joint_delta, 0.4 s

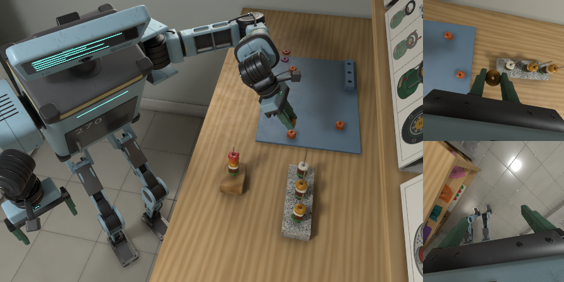R joints 3 133 39 113 127 -81 43, 431 -291 243, 0 0 -100, 0 -100 0, 110. L joints 128 67 -82 113 -115 95 73, 547 413 204, 48 30 -82, 53 -85 0, 30. Torso joints 382. Base. Camera 1048 -246 1055, -53 38 -76, 62 78 -4

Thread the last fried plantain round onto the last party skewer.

L502403478341499421388494 B500500500
